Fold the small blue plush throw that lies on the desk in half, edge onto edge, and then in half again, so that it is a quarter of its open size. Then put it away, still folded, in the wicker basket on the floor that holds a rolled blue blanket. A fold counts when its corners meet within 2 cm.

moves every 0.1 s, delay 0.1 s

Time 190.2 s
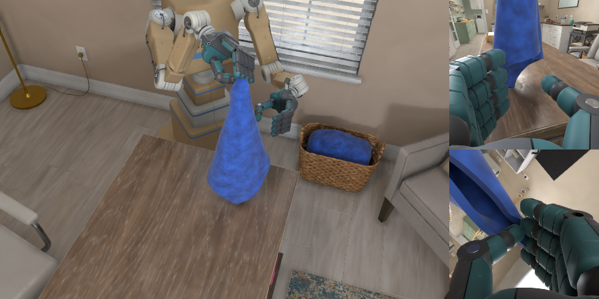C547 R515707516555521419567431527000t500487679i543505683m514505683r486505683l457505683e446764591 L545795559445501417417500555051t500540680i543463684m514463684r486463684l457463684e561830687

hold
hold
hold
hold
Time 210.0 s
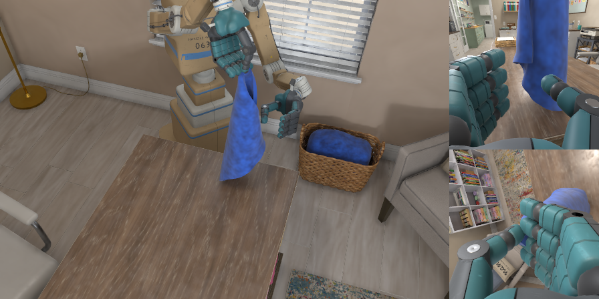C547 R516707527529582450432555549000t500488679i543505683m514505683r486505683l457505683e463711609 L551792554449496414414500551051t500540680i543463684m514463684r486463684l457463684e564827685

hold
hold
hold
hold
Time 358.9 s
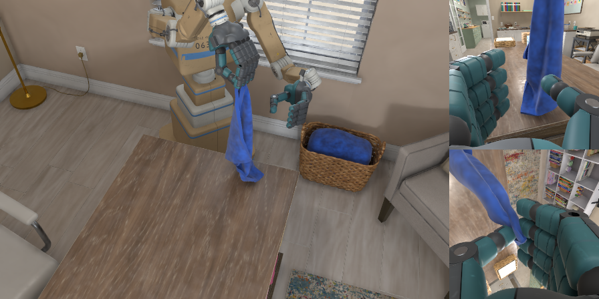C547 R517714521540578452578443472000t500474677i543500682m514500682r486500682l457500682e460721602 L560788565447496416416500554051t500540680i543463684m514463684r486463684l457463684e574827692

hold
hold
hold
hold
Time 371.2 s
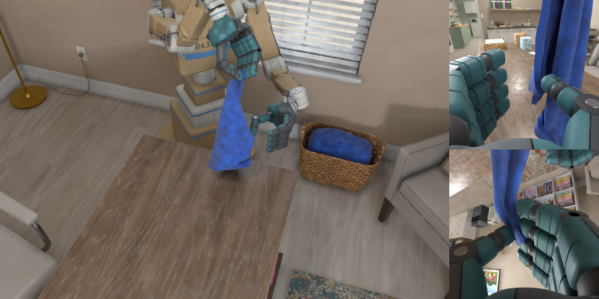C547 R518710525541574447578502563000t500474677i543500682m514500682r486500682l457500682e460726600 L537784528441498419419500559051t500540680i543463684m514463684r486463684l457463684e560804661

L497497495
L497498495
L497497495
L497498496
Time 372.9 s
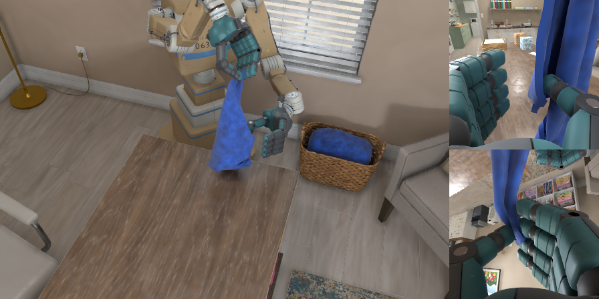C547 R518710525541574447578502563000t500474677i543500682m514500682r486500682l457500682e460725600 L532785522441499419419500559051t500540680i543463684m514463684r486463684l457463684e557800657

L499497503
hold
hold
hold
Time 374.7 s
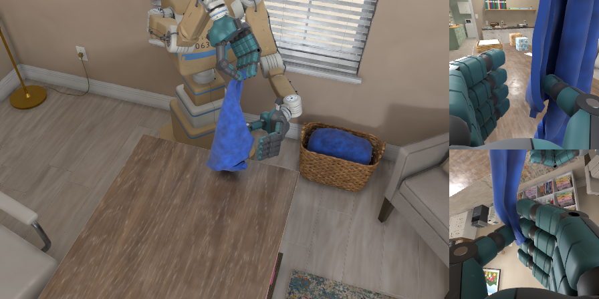C547 R518710525541574447578502563000t500474677i543500682m514500682r486500682l457500682e460726600 L529786520438498422422501562051t500540680i543463684m514463684r486463684l457463684e555795655

hold
hold
hold
hold
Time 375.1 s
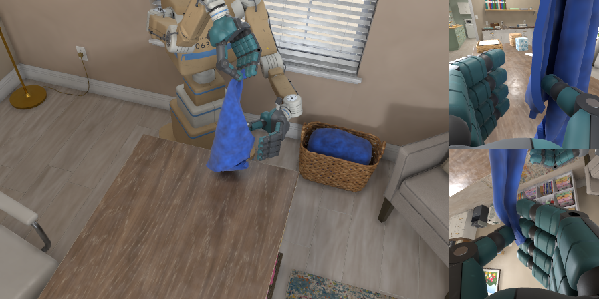C547 R518710525541574447578502563000t500474677i543500682m514500682r486500682l457500682e460726600 L529786520438498422422501562051t500540680i543463684m514463684r486463684l457463684e555795655

hold
hold
hold
hold
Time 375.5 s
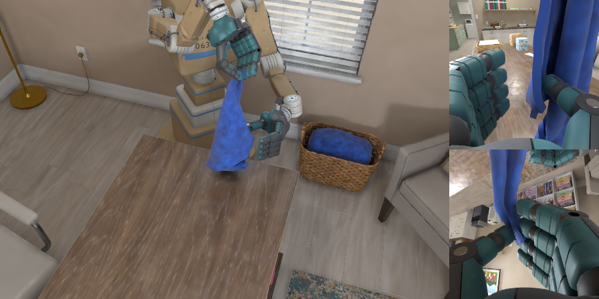C547 R518710525541574447578502563000t500474677i543500682m514500682r486500682l457500682e460726600 L529786520438498422422501562051t500540680i543463684m514463684r486463684l457463684e555795655

hold
hold
hold
hold
hold
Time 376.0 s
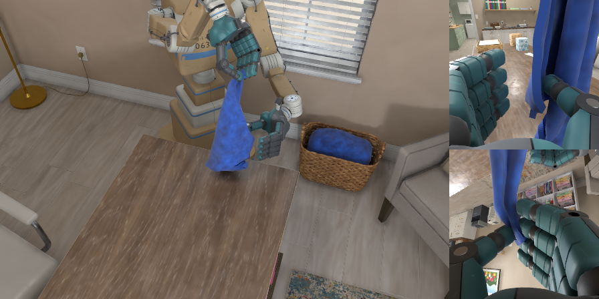C547 R518710525541574447578502563000t500474677i543500682m514500682r486500682l457500682e460726600 L529786520438498422422501562051t500540680i543463684m514463684r486463684l457463684e555795655

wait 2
Lt500497500i500504500m500504500r500504500l500504500
L498498505t500495500i500505500m500505500r500505500l500505500
L497498505i500505500m500505500r500505500l500505500
L497498505t500495500i500505500m500505500r500505500l500505500
L497498505t500495500i500505500m500505500r500505500l500505500
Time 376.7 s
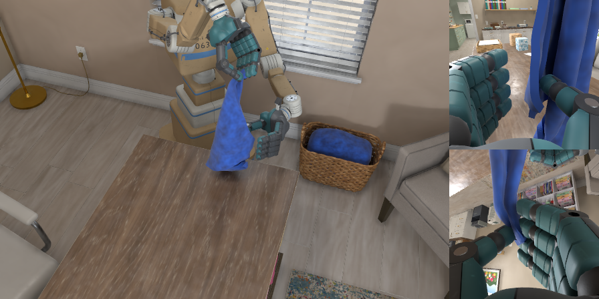C547 R518710525541574447578502563000t500474677i543500682m514500682r486500682l457500682e460726600 L528786521438498422422501562043t500537680i543468684m514468684r486468684l457468684e555796655

L498498506t500495500i500505500m500505500r500505500l500505500
L498498505t500495500i500505500m500505500r500505500l500505500
L498498505t500495500i500505500m500505500r500505500l500505500
L497497505t500495500i500505500m500505500r500505500l500505500
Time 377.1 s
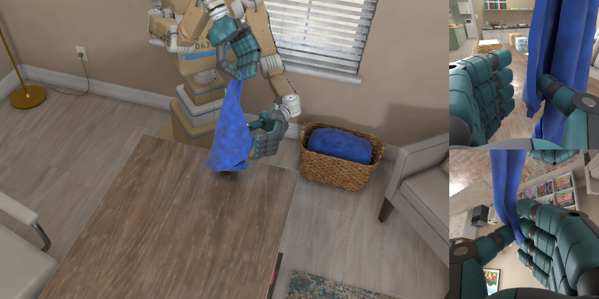C547 R518710525541574447578502563000t500474677i543500682m514500682r486500682l457500682e460725600 L528786521438498422421501562032t500532680i543474684m514474684r486474684l457474684e555798656

L497498505t500495500i500505500m500505500r500505500l500505500
L497498505t500495500i500505500m500505500r500505500l500505500
L498498505t500495500i500505500m500505500r500505500l500505500
L498498505t500495500i500505500m500505500r500505500l500505500
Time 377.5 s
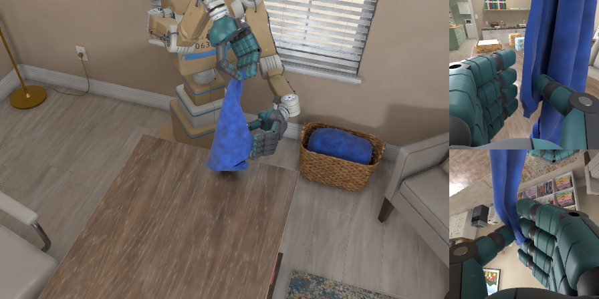C547 R518710525541574447578502563000t500474677i543500682m514500682r486500682l457500682e460725600 L527786522438498422421501562021t500527680i543479684m514479684r486479684l457479684e554799656

L498498505t500495500i500505500m500505500r500505500l500505500
L497498505t500495500i500505500m500505500r500505500l500505500
L497498505t500495500i500505500m500505500r500505500l500505500
Lt500495500i500505500m500505500r500505500l500505500
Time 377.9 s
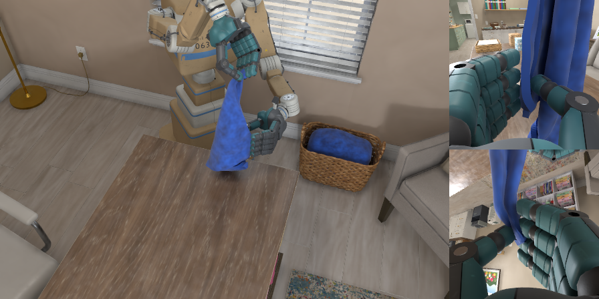C547 R518710525541574447578502563000t500474677i543500682m514500682r486500682l457500682e460725600 L526786522438498422421501562011t500522680i543485684m514485684r486485684l457485684e554800657

L498498505t500495500i500505500m500505500r500505500l500505500
L497498505t500495500i500505500m500505500r500505500l500505500
Lt500495500i500505500m500505500r500505500l500505500
Lt500497500i500506500m500506500r500506500l500506500
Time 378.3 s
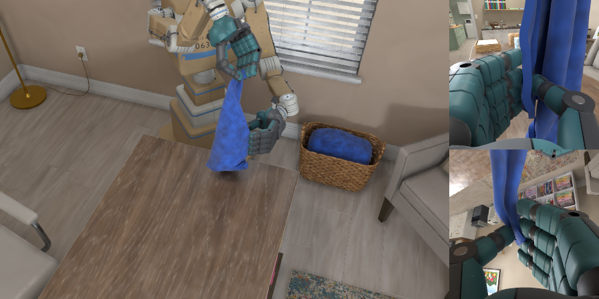C547 R518710525541574447578502563000t500474677i543500682m514500682r486500682l457500682e460725600 L525787523438498422422501562003t500519681i543490684m514490684r486490684l457490684e553801657

Lt500499499i500506499m500506499r500506499l500506499
Lt500488496i500505498m500505498r500505498l500505498
Lt500478491i500509496m500509496r500509496l500509496
L499497504t500471486i500511494m500511494r500511494l500511494
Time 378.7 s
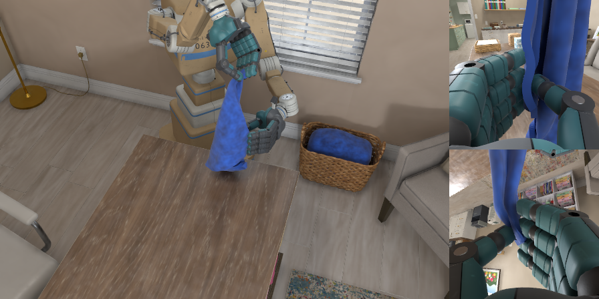C547 R518710525541574447578502563000t500474677i543500682m514500682r486500682l457500682e460726600 L525787523438498422422501562001t500520681i543493684m514493684r486493684l457493684e553801657

hold
hold
hold
hold
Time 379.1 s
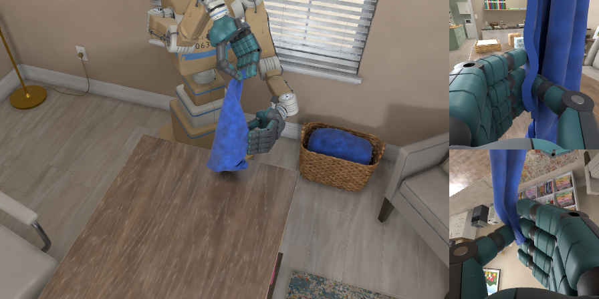C547 R518710525541574447578502563000t500474677i543500682m514500682r486500682l457500682e460726600 L525786523438498422422501562000t500518681i543493684m514493684r486493684l457493684e553801657

hold
hold
hold
hold
R498499504498497503500 L506494502499498498500
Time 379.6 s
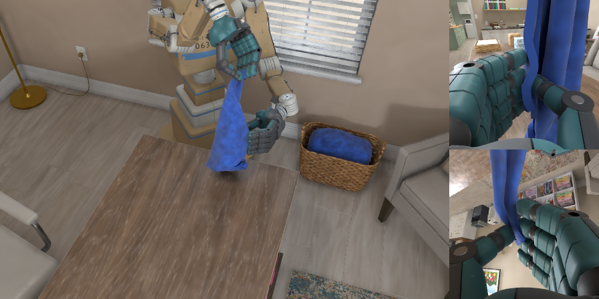C547 R518710525541574447578502563000t500474677i543500682m514500682r486500682l457500682e460726600 L525787523438498422422501562000t500518681i543493684m514493684r486493684l457493684e553801657

R495499505497494505500 L512490501498496496500
R493499505496493506500 L516487501498495495500
R492499505495492506500 L517486501497495494500
R492500505495492506500 L518486501497495494500
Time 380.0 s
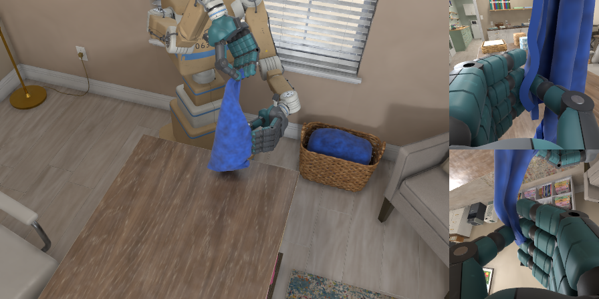C547 R516710526540575447571511569000t500474677i543500682m514500682r486500682l457500682e459727599 L531783522443500418418507557000t500518681i543493684m514493684r486493684l457493684e556801658

R492500504495492506500 L518486501497494494500
R493500504495491507500 L518486500497494494500
R493500505496491507500 L518486500497495494500
R492500506496492506500 L518486500497495494500
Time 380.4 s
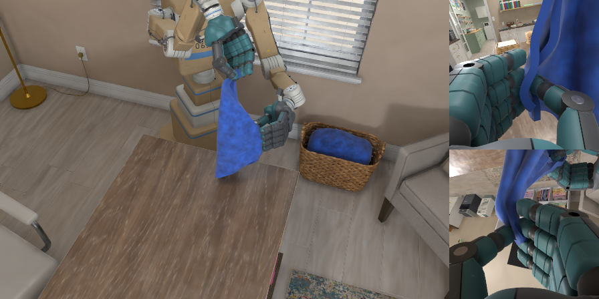C547 R513711527540574447560523577000t500474677i543500682m514500682r486500682l457500682e457730598 L539778521450501414415517550000t500518681i543493684m514493684r486493684l457493684e558799658

R492499505495492506500 L518486501497494493500
R492499505495492507500 L517486501496494493500
R492499505495492507500 L518486500496494494500
R493499505495492506500 L519487500497494494500
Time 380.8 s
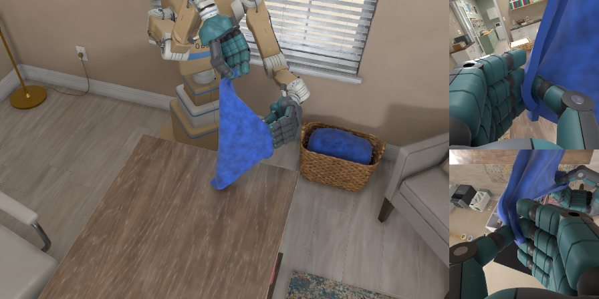C547 R509712528540574446548533581000t500474677i543500682m514500682r486500682l457500682e454732596 L547773520457501410413528542000t500518681i543493684m514493684r486493684l457493684e561798658

R492500504496492506500 L518487500497494494500
R492500505496492507500 L517488501497495494500
R492499505495493507500 L516488501497495494500
R494498505496494505500 L515488501497495495500
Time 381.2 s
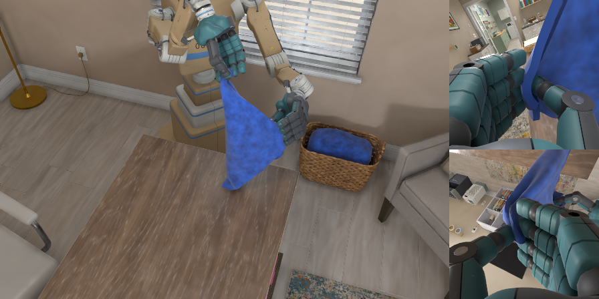C547 R506713529539575446534543584000t500474677i543500682m514500682r486500682l457500682e452734595 L555768518464501407414538533000t500518681i543493684m514493684r486493684l457493684e563796658

R495498504497495504500 L512491501498496496500
L506495502
hold
hold
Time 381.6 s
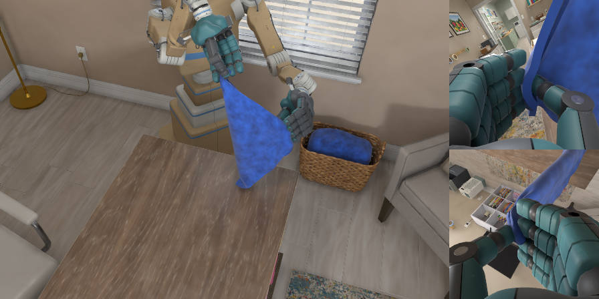C547 R504713529539574446526547584000t500474677i543500682m514500682r486500682l457500682e451735594 L559765518468500405414542529000t500518681i543493684m514493684r486493684l457493684e564795657

hold
hold
L500500503
hold
